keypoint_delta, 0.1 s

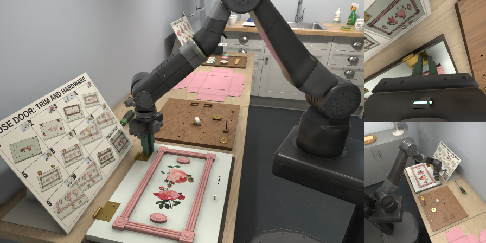R -114 524 809, 1 100 0, 63 -1 78, 14. Base. Camera 545, 0 46 89, 100 0 0

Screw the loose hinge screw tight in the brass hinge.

R500500500514500494487500507 B500500500
